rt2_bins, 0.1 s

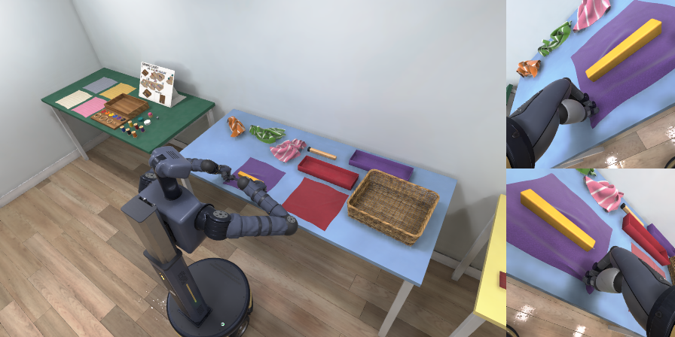R 471 -111 18, -1 0 -100, 100 -1 -1, 0, tips 12 46 124, 21 45 124, 3 52 127, -13 47 122, -27 49 110. L 473 115 16, -1 0 -100, -100 1 1, 0, tips 14 -49 124, 22 -47 124, 4 -46 125, -13 -47 122, -27 -49 110. Base. Camera -409 -896 1336, 54 49 -69, 59 -80 -10

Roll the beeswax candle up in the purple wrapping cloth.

0 128 128 131 127 131 128 255 128 128 128 128 128 128 128 128 128 128 128 128 128 128 128 128 128 131 129 131 128 255 128 128 128 128 128 128 128 128 128 128 128 128 128 128 128 128 128 128
